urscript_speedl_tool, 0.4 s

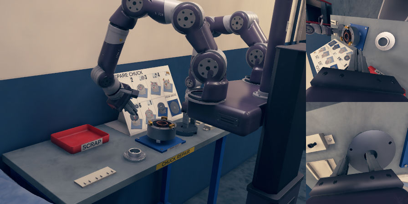R 224 592 1519, 1 100 1, -67 1 -74, 52. L -49 425 1204, 47 71 53, -47 71 -53, 4. Base. Camera 616, 2 30 95, 100 -7 0

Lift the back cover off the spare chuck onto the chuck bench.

speedl(in_tool([0.001, 0.002, 0.009, 0.00, 0.00, 0.00]), a=5) # right
rq_move(221) # right
speedl(in_tool([0.000, 0.000, 0.000, 0.00, 0.00, 0.00]), a=5) # left
rq_move(255) # left
set_base([0.000, 0.000, 0.000])
